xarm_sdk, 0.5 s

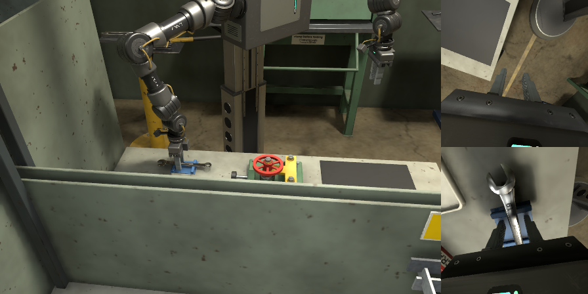R 170 -551 21, 0 0 -100, -73 68 0, 40. L 536 119 329, 0 0 -100, -85 53 0, 33. Camera 1297 -1086 1019, -67 44 -60, 57 82 -4
right.set_servo_cartesian([169.8, -551.2, 20.6, 179.9, 0.1, -133.0])
right.set_gripper_position(310)
left.set_servo_cartesian([536.2, 118.7, 329.1, -179.9, 0.0, -121.8])
left.set_gripper_position(257)

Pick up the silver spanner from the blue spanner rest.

right.set_servo_cartesian([170.2, -550.4, 20.4, 180.0, 0.0, -133.0])
right.set_gripper_position(1)
left.set_servo_cartesian([536.5, 118.9, 329.0, -180.0, 0.0, -121.8])
